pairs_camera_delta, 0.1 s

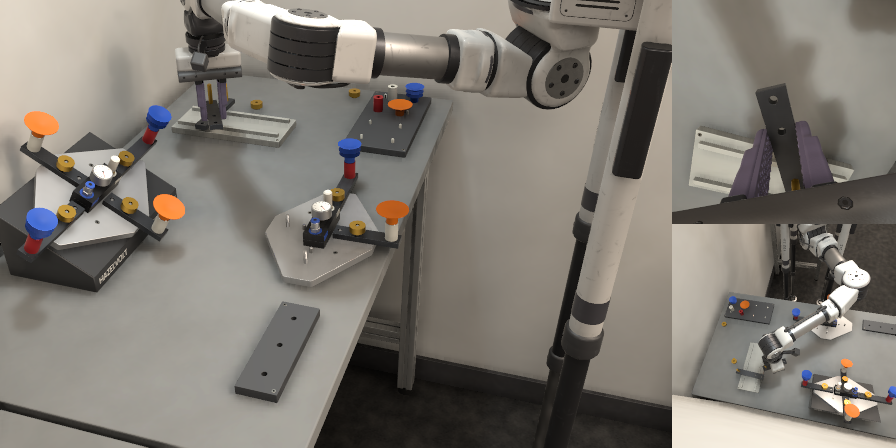R -225 -205 1416, 0 83 56, -97 13 -19, 23. Base. Camera 1573, -1 -83 -56

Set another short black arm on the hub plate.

position x=+22 y=+20 z=-34 rotation rx=+0.1 ry=-7.1 rz=-5.6 grip=-23 | base forward=+0 left=+0 turn_left=+0.0
